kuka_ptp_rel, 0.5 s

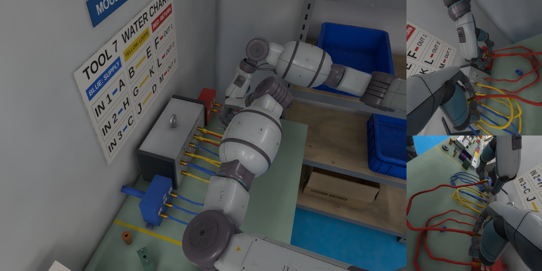R joints 41 48 -27 85 78 -81 -76, 685 -407 154, 21 -17 -96, 10 98 -15, 0, tips 24 43 133, 29 71 135, 9 55 79. L joints 66 2 -77 93 17 -94 42, 622 -237 200, 18 34 -92, -88 48 1, 0, tips 24 -43 133, 29 -71 135, 9 -56 79. Torso joints 570. Base. Camera 299 428 961, 37 -58 -73, -85 -53 0

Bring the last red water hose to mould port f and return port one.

R: PTP_REL {A1 9.17, A2 -9.59, A3 -7.41, A4 -24.16, A5 -2.92, A6 -3.61, A7 -18.65}
L: PTP_REL {A1 3.18, A2 -4.29, A3 -6.57, A4 -10.14, A5 0.93, A6 5.62, A7 1.66}
L: GRIP(0.0)
